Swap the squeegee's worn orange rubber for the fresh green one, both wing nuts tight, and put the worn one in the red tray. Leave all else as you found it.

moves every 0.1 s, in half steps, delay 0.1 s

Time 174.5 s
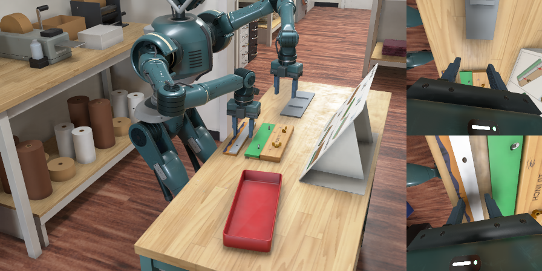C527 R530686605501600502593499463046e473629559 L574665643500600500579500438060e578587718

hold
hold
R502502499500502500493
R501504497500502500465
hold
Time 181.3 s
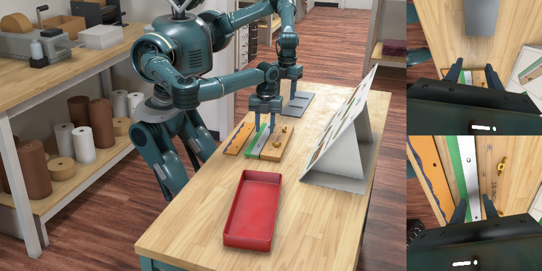C527 R549677597501600502598499480037e484625563 L573667640499600496579499438047e578589715

R507492486500462500497 L497512475493500503495
R507490486500462500500 L495512476492500502500
R507492486500462500500 L494510477494500501496
R505492487500462500500 L495510476493500503500
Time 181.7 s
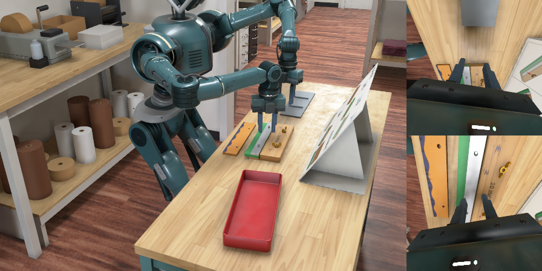C527 R551675593501600502599499513034e484624563 L572670633497600491579497438037e579592713

R505494487500462500500 L498512477493500503495
R505496487500462500500 L499512478495500503500
R507498486500462500500 L497512479495500503495
R508500483500462500497 L495512480493500503500
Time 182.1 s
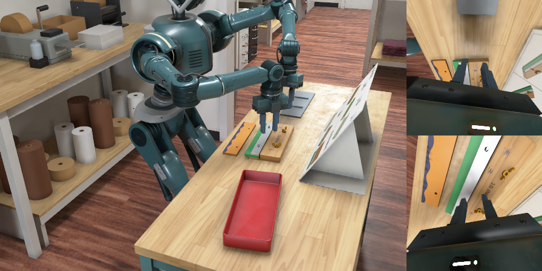C527 R552674591500600502593499537034e484623563 L572672629495599487579496438028e579595710

R507502481500462500500 L495512480492500502496
R507502481500462500500 L494510478494500501500
R507504481500462500500 L494512477495500503500
R508504483500462500500 L495514480
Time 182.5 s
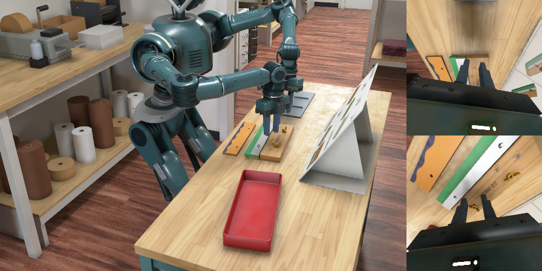C527 R555674586499600503576499565031e484623563 L570675624493598482579494439023e579597708

R508504483500464500500 L497516484498500501500
R508504483500462500497 L496518486
R506504484500462500500 L496520486
R507504486500462500500 L497520488
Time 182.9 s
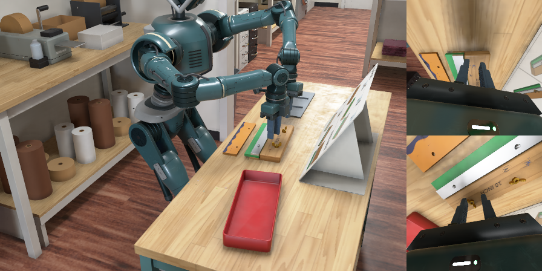C527 R557675583498600502557499582028e485624563 L570678621493598481579494439023e579600705

R508502483499462498500 L497520488
R509504482499462498500 L497520488
R508506483500464500500 L496520491
R505512491500472500500 L497514495
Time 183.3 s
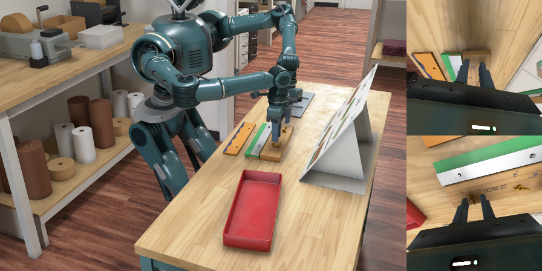C527 R559676580498600502532499595028e485624563 L569682618493598481579494439023e579602702

R501516497500478500500 L500508500
R500516500500482500500 L501508502
R501514502500484500500 L501510502
R501510502500490500500 L501510502500500500500
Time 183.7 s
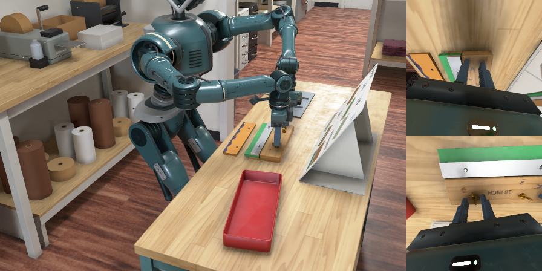C527 R560680579498600502514499599028e485625563 L569684618493598480579494439023e579603702

hold
hold
hold
R499500498500500500494
R497502497
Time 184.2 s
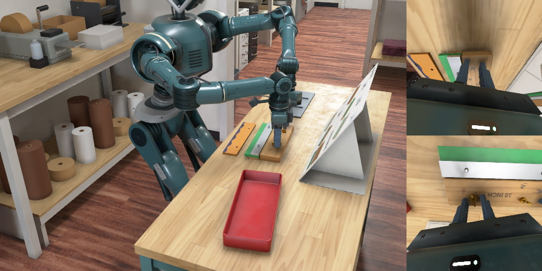C527 R559680579498600502512499599028e485626563 L569684618492598480579494439023e579603702

hold
hold
R502500499
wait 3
R500500500500500500478
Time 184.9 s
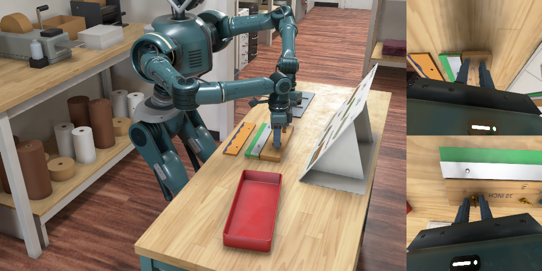C527 R559680579498600502512499599022e485626563 L569684618492598480579494439023e579603702

hold
hold
hold
hold
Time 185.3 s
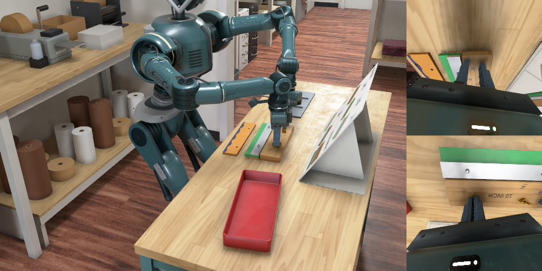C527 R559680579498600502512499599003e485626563 L569684618492598480579494439023e579603702

hold
hold
hold
R500494500
R497488499
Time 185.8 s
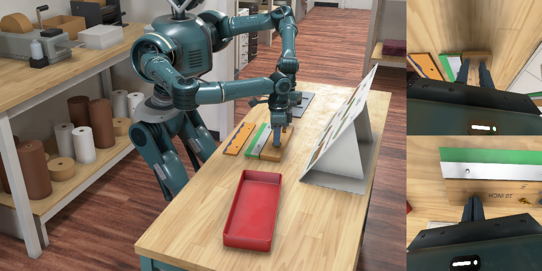C527 R559679579498600502512499599003e484626563 L569684618492598480579494439023e579603702

R487484500
R475486503
R465492505
R459498506
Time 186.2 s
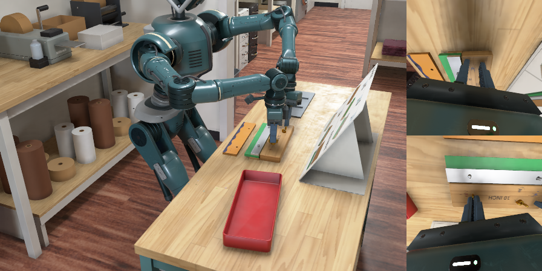C527 R553677580498600501512499599003e480624561 L569684618492598480579494439023e579603702

R458500504e465490487
R462502504e466494489
R475502503
R486506502
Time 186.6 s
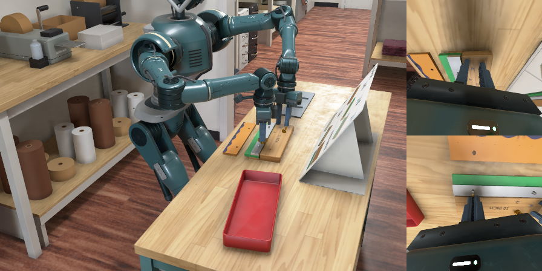C527 R546677581498600501512499599003e473624558 L569684618492598480579494439023e579603702

R492506502
R492506502
hold
hold
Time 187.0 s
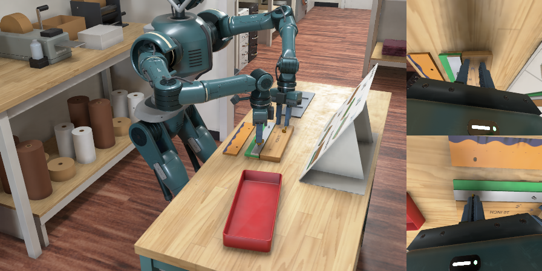C527 R544678581498600501512499599003e472624558 L569684618492598480579494439023e579603702

hold
R500502500
hold
R499504498
hold
R500504500
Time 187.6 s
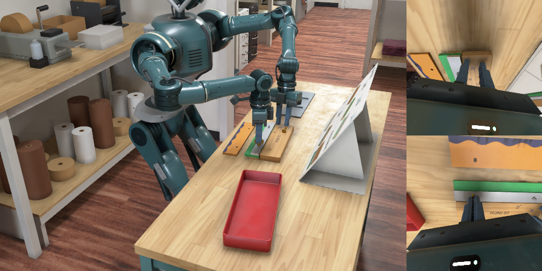C527 R544678581498600502512499599003e471624558 L569684618492598480579494439023e579603702

R503504501
hold
hold
hold
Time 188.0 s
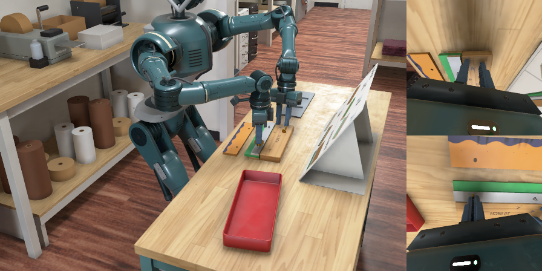C527 R544679581498600502512499599003e472624558 L569684618492598480579494439023e579603702

R500504500
R500506500500506500500
R500506500500542500500
R502506499500580500500
R500506500500596500500
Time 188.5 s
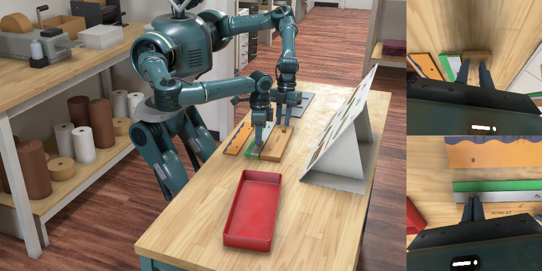C527 R544679581499600502541499591003e472625558 L569684618492598480579494439023e579603702

R500506500500600500500
R502506499500600500500
R502504499500600500500e500500500
R502506499500602500500
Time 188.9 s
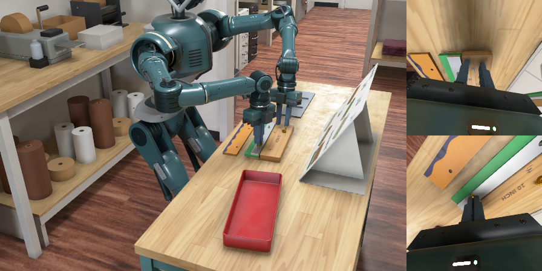C527 R543679581500600502588499548003e472626558 L569684618492598480579494439023e579603702

R502506499500602500500
R501506497500600500500
R499506498500600500500
R499506498500600500500e500500500
